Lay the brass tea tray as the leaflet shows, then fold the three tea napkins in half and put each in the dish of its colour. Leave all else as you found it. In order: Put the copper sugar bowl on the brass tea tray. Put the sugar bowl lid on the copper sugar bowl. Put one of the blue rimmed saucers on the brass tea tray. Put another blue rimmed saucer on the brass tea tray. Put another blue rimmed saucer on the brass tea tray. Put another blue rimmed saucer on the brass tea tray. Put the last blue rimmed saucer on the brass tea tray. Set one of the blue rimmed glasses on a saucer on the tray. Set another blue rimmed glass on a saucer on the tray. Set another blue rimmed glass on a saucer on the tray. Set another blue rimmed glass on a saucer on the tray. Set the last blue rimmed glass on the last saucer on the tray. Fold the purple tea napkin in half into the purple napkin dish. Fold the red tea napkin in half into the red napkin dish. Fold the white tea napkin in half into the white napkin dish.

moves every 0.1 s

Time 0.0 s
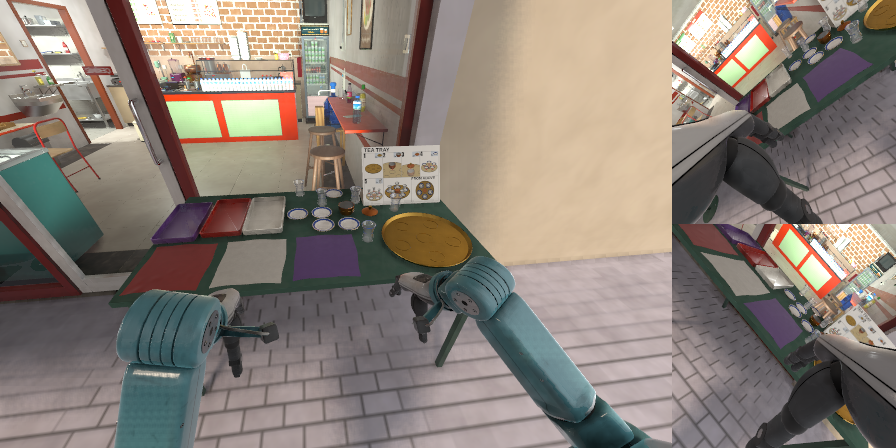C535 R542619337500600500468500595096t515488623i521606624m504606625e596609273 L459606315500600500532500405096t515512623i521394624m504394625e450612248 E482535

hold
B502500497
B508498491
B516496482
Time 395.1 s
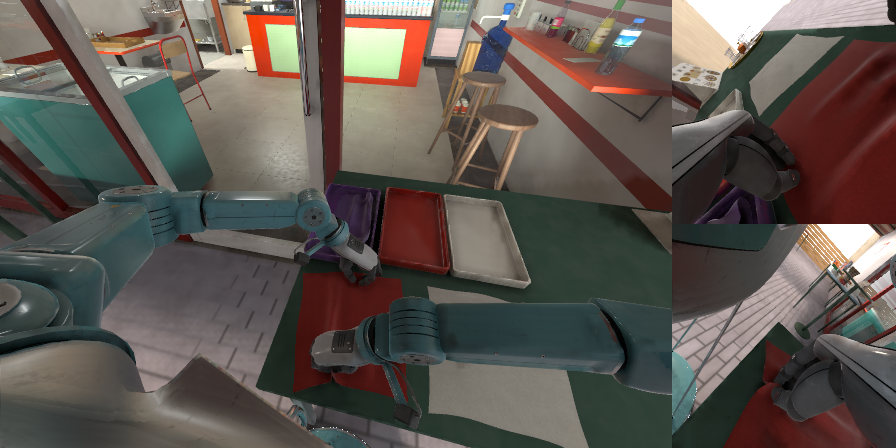C546 R503633286500600500402500519000t517545620i521558623m504558623e594561269 L516632334500600500402500519011t515464623i521441624m504436624e425572325 E528546

Rt500503499i500495499 Lt500503501i500497501
Rt500502500i500496499m500499501 Lt500499500
Rt499499501i500498500m500500501 Lt501490498i500505499m500501500
Rt499497501i500499500m500501501 Lt501483494i499509497m500504498
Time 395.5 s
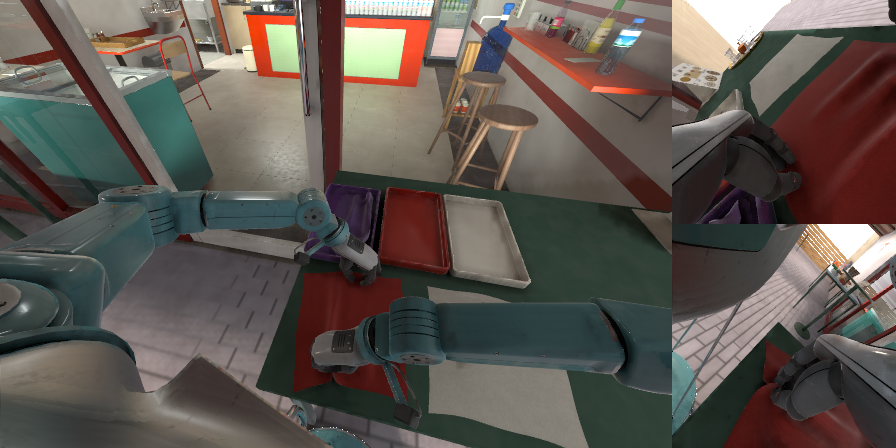C546 R503632286500600500402500519000t516544621i521558624m504558624e594561269 L516632334500600500402500519012t515465624i521439625m504438625e425572325 E528546

Rt499499501i500498500m500500501 Lt502479492i499513495m500506497
Rt500504499i500495499m500498500 Lt503478490i499515494m500508497
Rt501506498
Lt500512505i501496503m500498503
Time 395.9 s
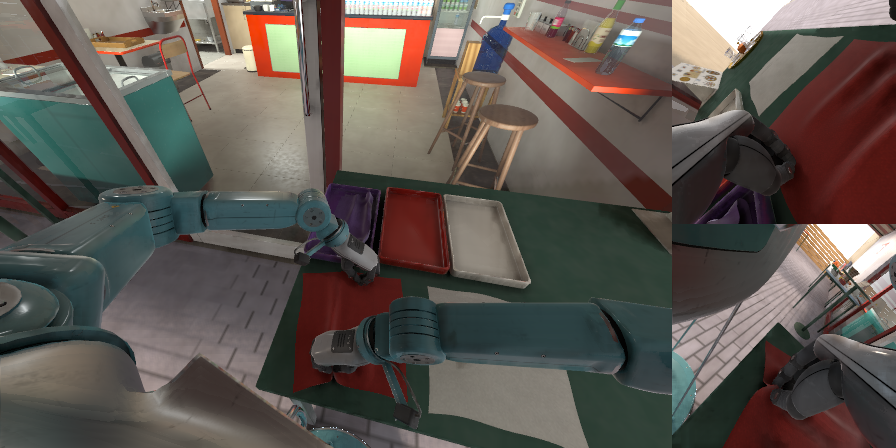C546 R503632286500600500402500519000t516543622i521557624m504557624e594561269 L516632334500600500402500519000t515452620i521445623m504445622e425572325 E528546

Rt501507497i500494498m500498499 Lt501504502i500501500m500497502
Rt501514494i499489496m500495498 Lt500510504i500497502m500497503
Rt502519491i499486494m500493497 Lt500501501i500499501m500499501
Rt503522489i499484493m501493497 Lt501492498i500505499m500502500
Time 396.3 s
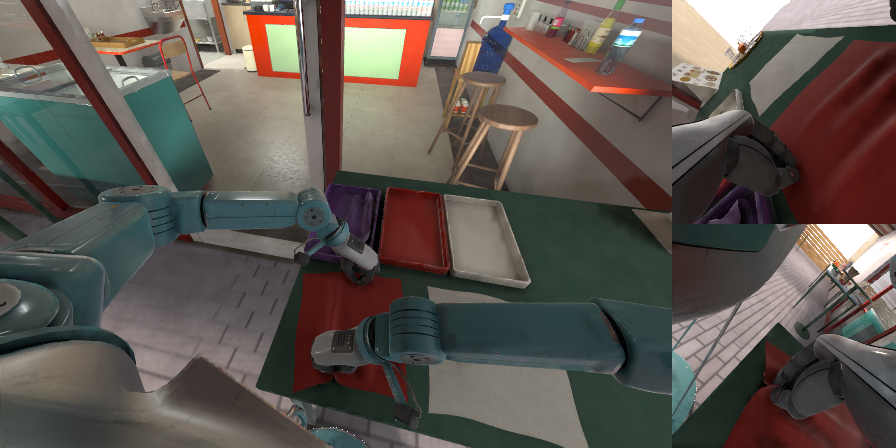C546 R503632286500600500402500519000t516544622i521557624m504555623e594561270 L516632334500600500402500519001t515460623i521445624m504443624e425572325 E528546

Rt503523488i499483492m501493497 Lt500499501i500501501m500503501
Rt503523488 Lt500499501i500502501m500503501
Rm500493497 Li500502501m500503501
Rt503523488 Lt500497500i500504500m500505500
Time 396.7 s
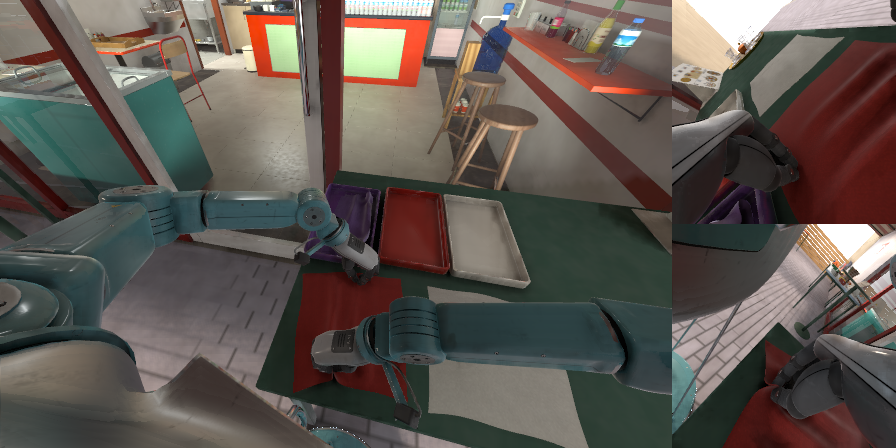C546 R503632287500600500402500519000t516545622i521557624m504555623e594561270 L516632334500600500402500520000t515459624i521447626m504445626e425572325 E528546

Lt500495500i500505499m500503500
Ri499482492 Li500506499m500500499
Lt500495500
Lt501490496i499508497m500505498
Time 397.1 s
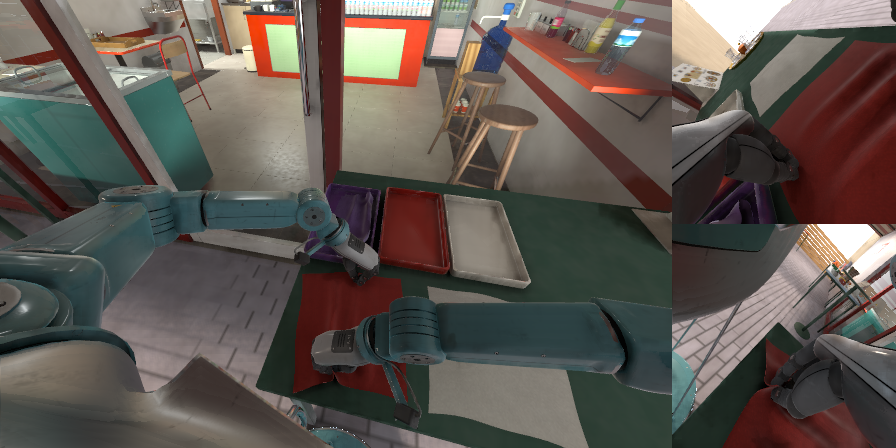C546 R503632287500600500402500519000t516545622i523556624m504554623e594561270 L516632334500600500402500520000t515457625i522448626m504446625e425572325 E528546

Rt503523488 Lt503479490i498516493m501509497
Lt504466483i497525488m501514495
hold
hold
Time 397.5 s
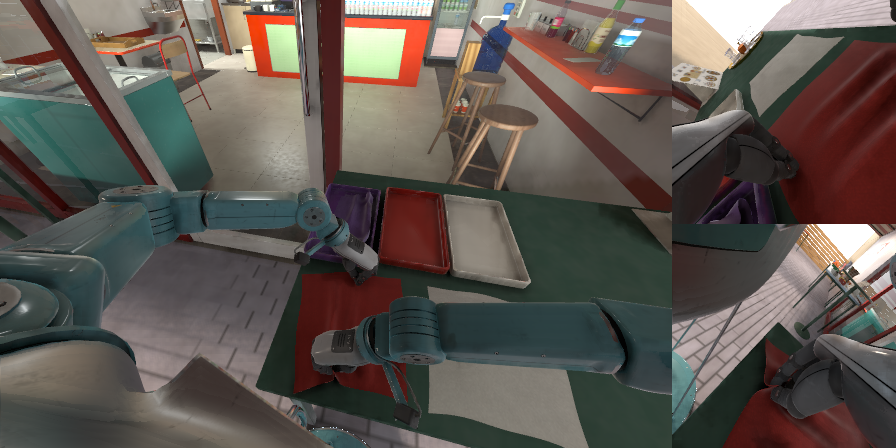C546 R503632287500600500402500520000t516545622i523556624m504554623e594561269 L516632334500600500402500519000t513454624i521451625m504451625e425572325 E528546

hold
hold
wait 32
R502499499499500495500 L500499500
R503497499498500491500t502519491i497486494m500495498 L499496500t506470484i497521489
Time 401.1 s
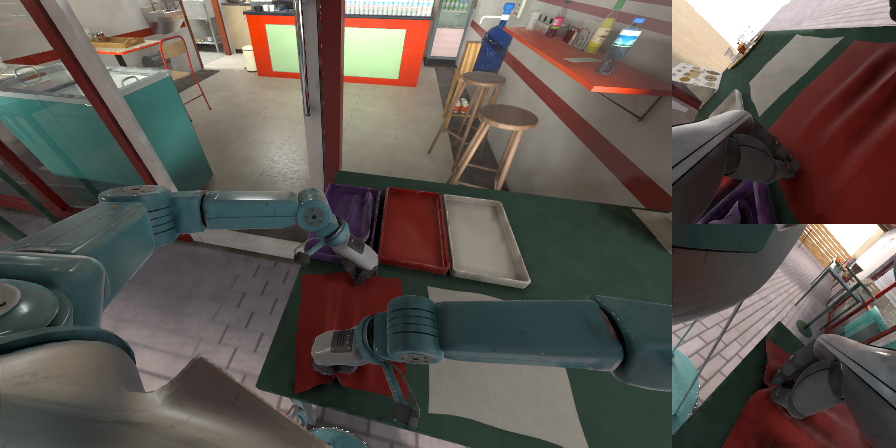C546 R504632286505600499402505519000t516545622i523556624m504554623e593560270 L516632333499600500402499520000t513453624i521451625m504450625e425572325 E528546

R502496500498500489500t500504498i497496498m500501500 L499493500t505479490i498514493m500506496
R501497500498500489500t499492502i498502501m500505502 L498491500t503493497i499505498m500502499
R502497499498500491500t500483503i499510501m500512502e486486509 L496491500t502509500i500492500m500493500
R503498499498500493500t500486503i500505501m500506502 L494492501t502505501i500498500m500497501
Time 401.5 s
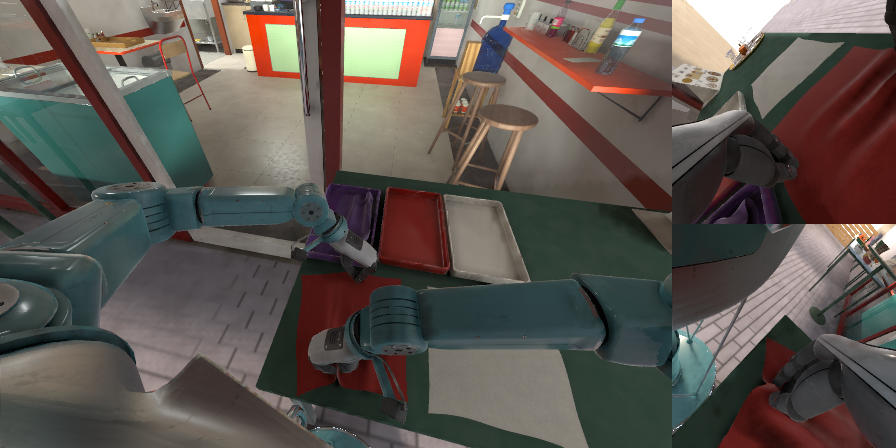C546 R505631286518598497404519519011t515535624i521561625m504561625e588555274 L515629334499600500402500519000t514457624i522448626m504448625e423571325 E528546

R504498499t500487502i500508501m500508501 L494493501t501509500i500493500m500493500
R505499499t500497500i500501500m500501500 L494494500t501504500i499498500m500498500
R505500500501500504500t500494500i500506500m500506500 L493495500t500508500i499493500m500493500
R504501500502500508500t500493500i500508500m500507500 L492496500t500502500i500498500m500498500
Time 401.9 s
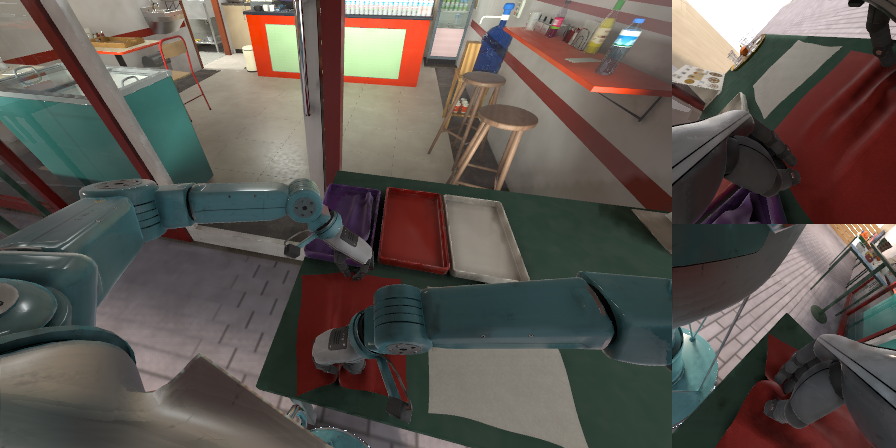C546 R507631286517599497403517519024t515527625i521566625m504567626e588554274 L512626334500600500402500519007t515464624i521442626m504442625e421569325 E528546

R504502499502500510500t500493500m500507500 L493497500t500507500i500493500m500493500
R504502499502500511500 L495498500t500502500i500498500m500498500
R502503499502500512500 L496499500t500507500i500493500m500493500
R502503499503500511500 Lt500511500i500489500m500490500
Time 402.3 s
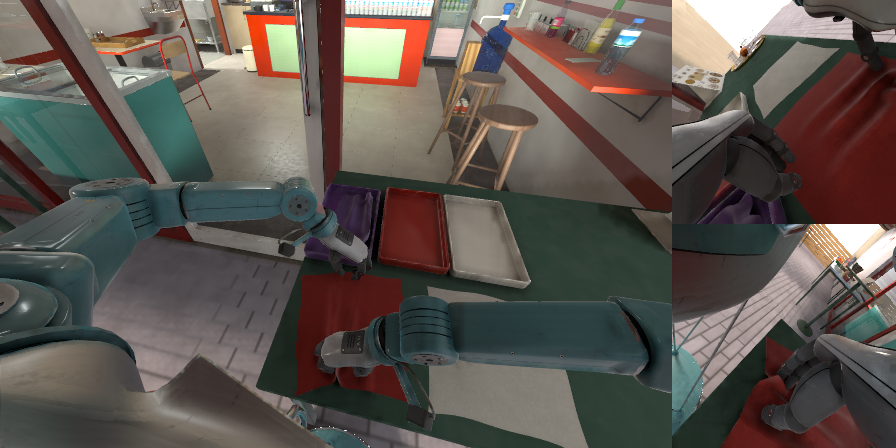C546 R508632286501600500402501520036t515522625i521572626m504572626e596558269 L510626334500600500402500519018t515469624i521437626m504436625e419568324 E528546

R502502500502500508500 L499500500t500516500i500484500m500485500
R501502500501500505500 Lt500517500i500484500m500484500
Li500489500
hold
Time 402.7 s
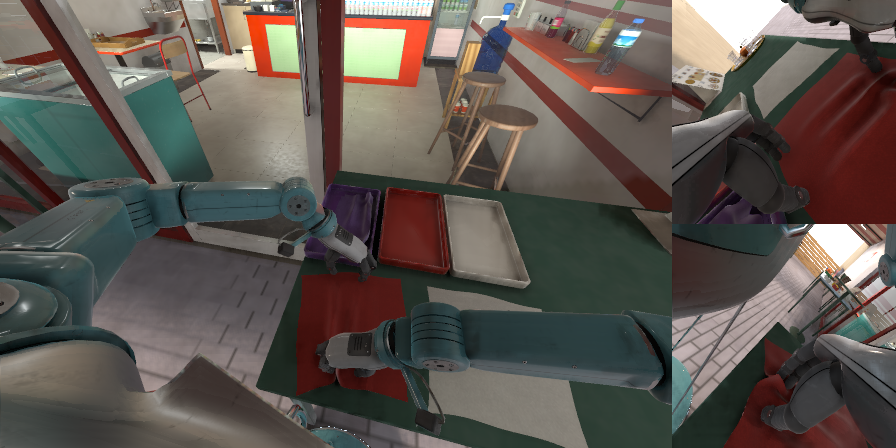C546 R508632286495600501402495520036t515521625i521573626m504572626e600561266 L510626334500600500402500519052t515487624i521419626m504420625e418568324 E528546

hold
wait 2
R499501500t500504500i500498500m500499500
R498501500t500509498i500494499m500497499
R497501501t500503500i500498500m500498500
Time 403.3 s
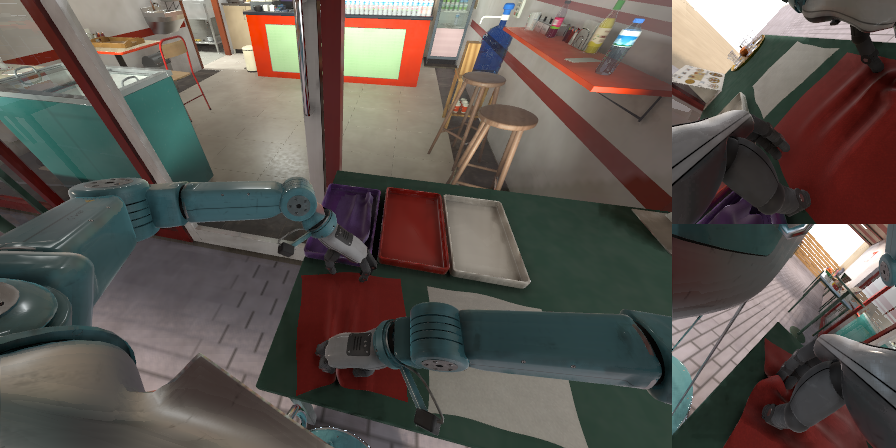C546 R507632286495600501402495520030t515525624i521569625m504571625e600561266 L510626334500600500402500519054t515488624i521419626m504419625e418568324 E528546

R496501501t501511498i500494499m500496499
R496501501t500500501i500499500m500498500
R497501501t500503500i500496500m500495500
R498501501t500497501i500497501
